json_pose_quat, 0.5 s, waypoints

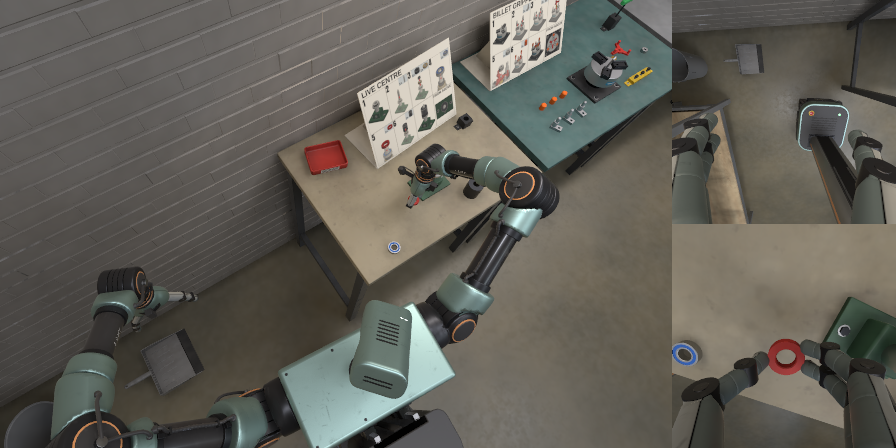R 459 -447 80, 0 0 -100, 54 -84 0, 30, tips 0 -23 145, 12 24 146, -12 24 146. L 410 361 230, 0 0 -100, 0 -100 0, 126, tips 0 75 145, 12 -74 147, -12 -74 147. Base. Camera 40 107 1248, 35 -22 -91, -45 -89 4
{"right": {"position": [0.459, -0.447, 0.080], "rotation": [0.001, -0.960, -0.279, 0.002], "gripper": 0.030, "thumb": [0.000, -0.023, 0.145], "index": [0.012, 0.024, 0.146], "middle": [-0.012, 0.024, 0.146]}, "left": {"position": [0.410, 0.361, 0.230], "rotation": [0.001, -1.000, 0.000, 0.001], "gripper": 0.126, "thumb": [0.000, 0.075, 0.145], "index": [0.012, -0.074, 0.147], "middle": [-0.012, -0.074, 0.147]}, "base": [0.000, 0.000, 0.000]}

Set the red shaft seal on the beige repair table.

{"right": {"position": [0.452, -0.431, 0.020], "rotation": [0.001, -0.960, -0.279, 0.001], "gripper": 0.016, "thumb": [0.000, -0.015, 0.142], "index": [0.012, 0.017, 0.144], "middle": [-0.012, 0.018, 0.144]}, "left": {"position": [0.411, 0.361, 0.230], "rotation": [0.000, -1.000, 0.000, 0.000]}}
